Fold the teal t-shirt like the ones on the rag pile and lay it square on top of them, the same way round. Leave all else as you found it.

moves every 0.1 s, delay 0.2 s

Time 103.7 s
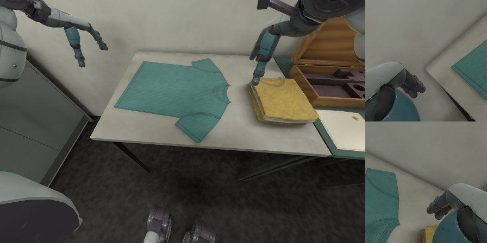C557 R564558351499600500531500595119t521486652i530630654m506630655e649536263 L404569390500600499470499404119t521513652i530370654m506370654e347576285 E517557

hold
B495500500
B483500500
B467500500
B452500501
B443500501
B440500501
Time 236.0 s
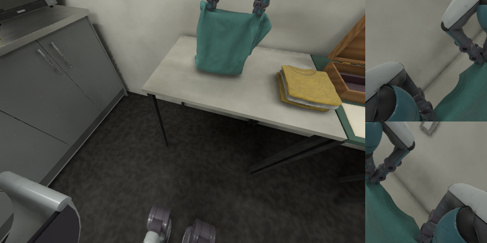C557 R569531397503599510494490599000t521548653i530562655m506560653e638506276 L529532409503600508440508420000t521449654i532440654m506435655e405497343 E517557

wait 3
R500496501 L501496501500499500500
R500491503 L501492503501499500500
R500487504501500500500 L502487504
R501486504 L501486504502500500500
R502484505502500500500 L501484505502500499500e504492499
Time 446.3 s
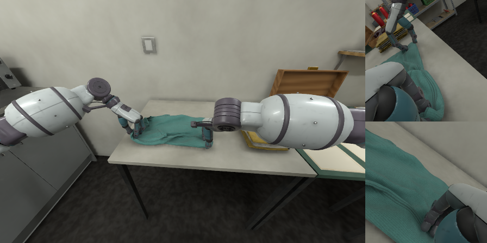C535 R531599361500600500505500600032t521532653i530584655m507584655e639538292 L442598371500600500400500508000t521456655i530435656m505437655e354559286 E503535

Rm500501499 Lt505463485i498525489m501512494
Lt505464485
hold
hold
hold
R500501500
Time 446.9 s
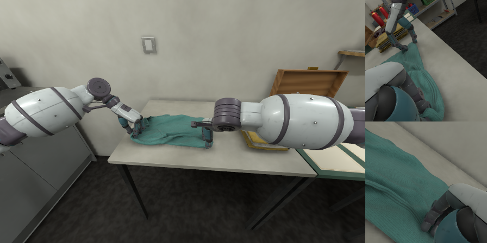C535 R531600361500600500505500600032t521532653i530584655m506585654e639538292 L442598371500600500400500508000t520454654i530437655m504440654e354559286 E503535

R500503500m500499500
R500504500
R500504500i500500499
R500504500
Rm500500501
Rm500501501
R500504499
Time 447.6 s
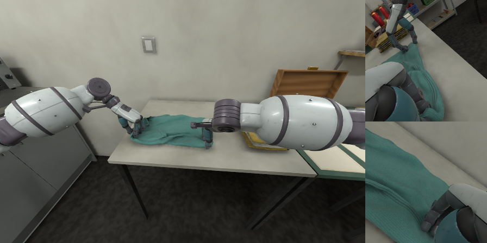C535 R531600361500600500505500600031t521532653i530584654m506584654e639538292 L442598371500600500400500508000t520454654i530437655m504440654e354559286 E503535

Ri500501501
hold
Rm500501501
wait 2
Rt500502500i500498500m500498501
Rt500505500i500495500m500496500
Rm500495500
Rt500504500i500495500m500495500
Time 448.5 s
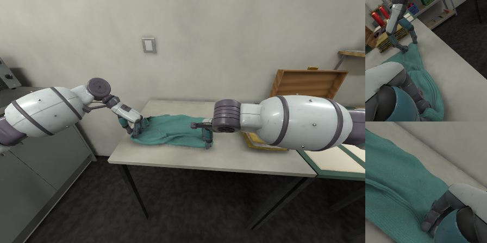C535 R530600361500600501505499600030t521533653i530583655m506583654e639538292 L442598371500600500400500508000t520454654i530437655m504440654e354559286 E503535

Rt500504500i500495500m500496500
Rt500504500i500495500m500496500
Rt500504500i500495500m500496501
Rt500504500i500495500m500496501
Rt500504500i500495500m500496501
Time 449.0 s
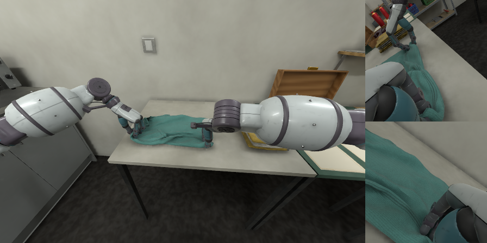C535 R530600361500600501505499600016t521539653i530576655m506576654e639538292 L442598371500600500400500508000t520454654i530437655m504440654e354559286 E503535

Rt500504500i500495500m500495500
Rt500505500i500494500m500495500
Rt500505500i500494500m500495500
Rt500506500i500494500m500495501
Rt500507499i500493499m500495500
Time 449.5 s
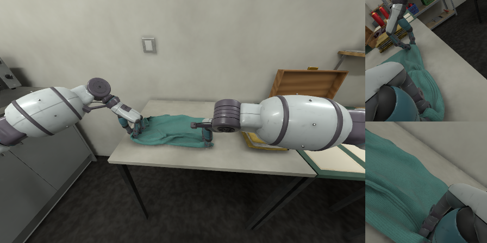C535 R530600361500600501505499600005t521544654i530569655m506569654e639538292 L442598371500600500400500508000t520454654i530437655m504440654e354559286 E503535

Rt500503499i500498499m500494500
Rt501513496i499491497m500496498
Rt502525491i499484494m501493496
Rt504536485i499477490m501491494
Rt504536485i499477490m501490495
